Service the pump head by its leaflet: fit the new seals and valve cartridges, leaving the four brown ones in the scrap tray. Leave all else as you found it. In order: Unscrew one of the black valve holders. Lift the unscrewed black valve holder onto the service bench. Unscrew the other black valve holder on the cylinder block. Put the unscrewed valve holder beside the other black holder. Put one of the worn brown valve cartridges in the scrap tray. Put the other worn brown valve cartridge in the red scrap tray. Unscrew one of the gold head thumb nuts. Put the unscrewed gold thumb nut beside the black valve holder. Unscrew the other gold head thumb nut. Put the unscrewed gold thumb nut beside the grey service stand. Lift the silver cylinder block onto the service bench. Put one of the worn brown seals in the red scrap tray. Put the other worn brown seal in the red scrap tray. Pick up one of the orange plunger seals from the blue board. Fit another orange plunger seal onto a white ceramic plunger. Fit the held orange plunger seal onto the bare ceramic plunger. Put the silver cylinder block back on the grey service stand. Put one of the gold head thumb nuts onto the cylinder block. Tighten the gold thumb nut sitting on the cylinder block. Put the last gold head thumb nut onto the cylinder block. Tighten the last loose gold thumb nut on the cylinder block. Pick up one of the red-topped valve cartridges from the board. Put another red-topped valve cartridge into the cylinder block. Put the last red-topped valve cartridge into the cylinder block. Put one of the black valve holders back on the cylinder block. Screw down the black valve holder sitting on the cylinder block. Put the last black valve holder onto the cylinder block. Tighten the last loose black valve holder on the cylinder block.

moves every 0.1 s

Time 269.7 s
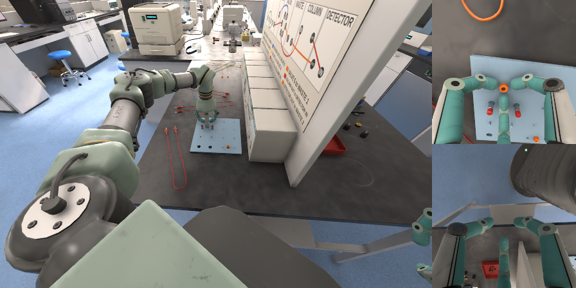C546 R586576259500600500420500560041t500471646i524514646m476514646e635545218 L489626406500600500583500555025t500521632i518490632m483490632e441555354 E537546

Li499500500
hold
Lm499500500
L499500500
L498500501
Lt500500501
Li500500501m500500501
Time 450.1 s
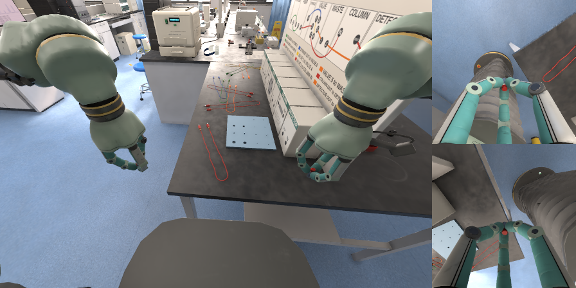C545 R557577303501600500415501447005t500491646i510506646m490505647e620539290 L452578308500600501517500599005t500511646i509495646m490495647e382516291 E503545

B496449501
Ri490495494m511494493 B496446501
B496443501
B495439501
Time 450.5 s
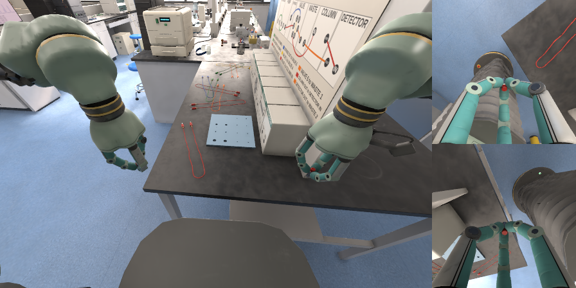C545 R557577303501600500415500447005t500491646i510506646m490505646e619539290 L452578308500600501517500599005t500511646i509495646m491495646e381516291 E503545

B495437501
B495435502
B495433502
B495431501
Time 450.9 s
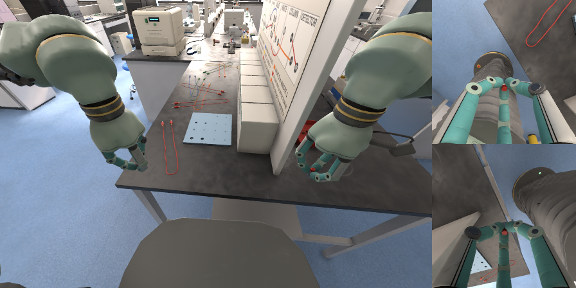C545 R557577303501600500415500447005t500491646i510506646m490505646e619539290 L452578308499600501517500599005t500511646i509495646m491495646e381516291 E503545

B494429501
B494428502
B494427502
B495426501
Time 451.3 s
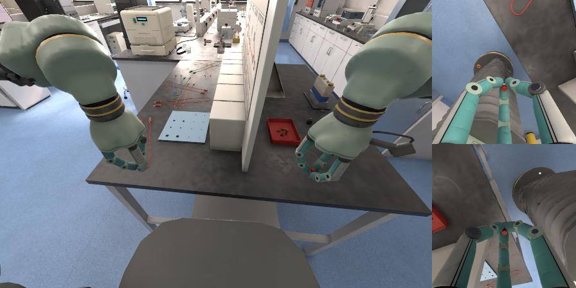C545 R557577303501600500415500447005t500491646i510506646m490505646e622539290 L452578308499600501517500599005t500511646i509495646m491495646e384516291 E503545

B495425501
B494425502
B494425502
B494426501
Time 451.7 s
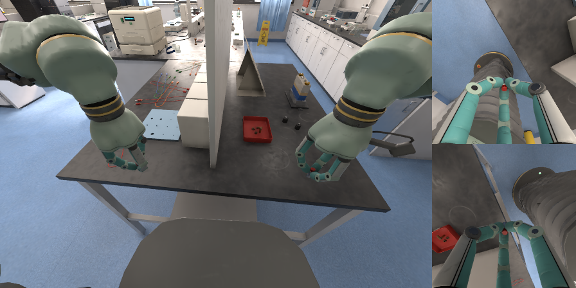C545 R557577303500600500415500447005t500491646i510506646m490505646e618539290 L452578308499600501517500599005t500511646i509495646m491495646e380516291 E503545

B494426501
B494427502
B495428502
B495429501
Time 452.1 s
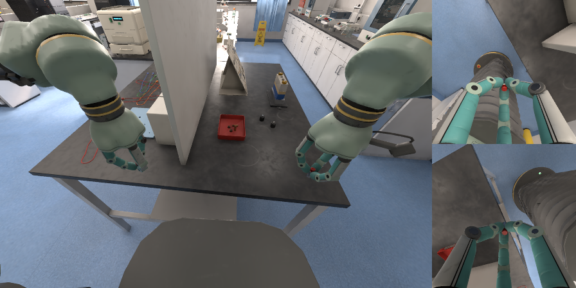C545 R557577303500600500415500447005t500491646i510506646m490505646e618539290 L452578308499600501517500599005t500511646i509495646m491495646e380516291 E503545

B495430501
B495433502
B495435502
B495437501
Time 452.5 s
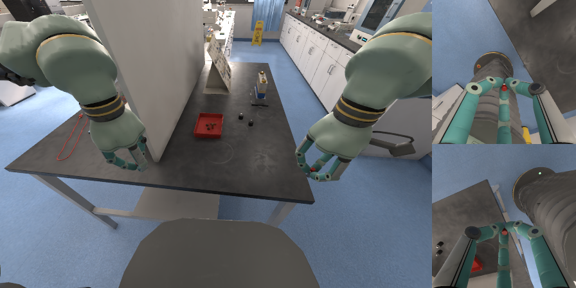C545 R557577303500600500415500447005t500491646i510506646m490505646e621539290 L452578308499600501517500599005t500511646i509495646m491495646e384516291 E503545

B495439501
B495443501
B496446501
B496449501
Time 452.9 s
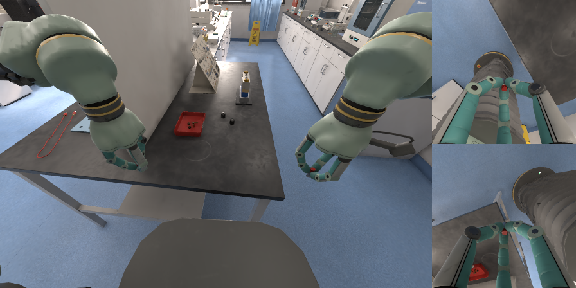C545 R557577303500600500415500447005t500491646i510506646m490505646e619539290 L452578308499600501517500599005t500511646i509495646m491495646e381516291 E503545

B496452501
B497455501
B497459501
B497463501
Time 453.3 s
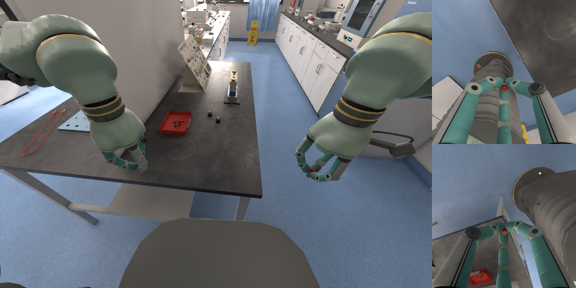C545 R557577303500600500415500447005t500491646i510506646m490505646e619539290 L452578308499600501517500599005t500511646i509495646m491495646e381516291 E503545

Ri490495495m512495494 B497467501
B498471501
B498476500
B499480500
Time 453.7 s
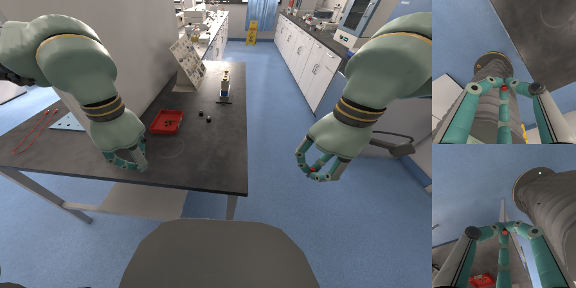C545 R557577303500600500415500447005t500491646i510506646m491506646e620539290 L452578308499600501517500599005t500511646i509495646m491495646e382516291 E503545

B499484500
B499488501
B499493500
B500497501
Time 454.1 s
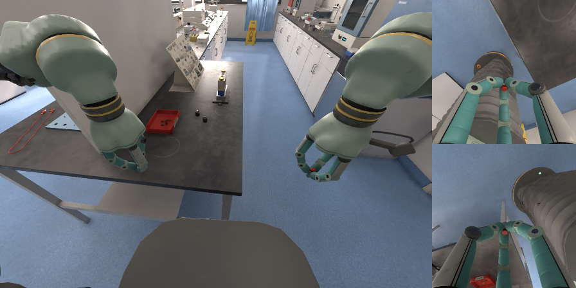C545 R557577303500600500415500447005t500491646i510506646m491506646e621539290 L452578308499600501517500599005t500511646i509495646m491495646e383516291 E503545

B501496504
B502491510
B504483516
B506476523
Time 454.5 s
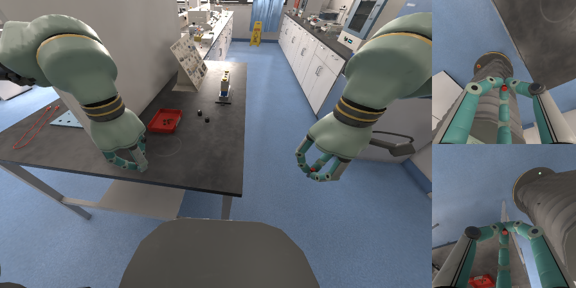C545 R557576303501600500415501447005t500491646i510506646m491506646e623539289 L453578308500600501517499599005t500511646i509495646m491495646e385516292 E503545

B507469530
B509463536
B511457541
B512452547
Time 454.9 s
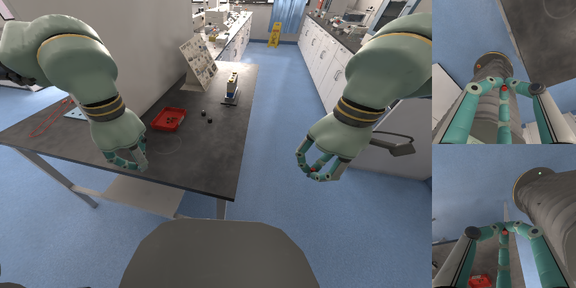C545 R557577303501600500415500447005t500491646i510506646m491506646e621539288 L452578308500600501517499599005t500511646i509495646m491495646e383516293 E503545

B513448552
B515443557
B516439560
B517435563
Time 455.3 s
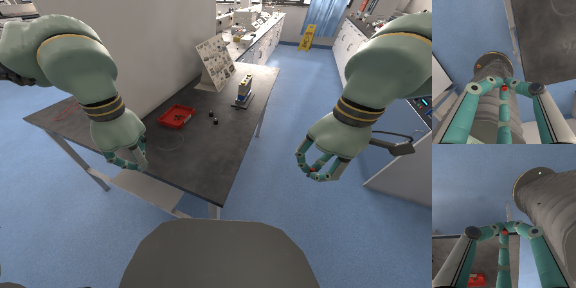C545 R557577304501600500415501447005t500491646i510506646m491506646e622539290 L452578308500600501517499599005t500511646i509495646m491495646e385516291 E503545

Ri489496494m511493493 B518433566
B519431569
B520429570
B520428570
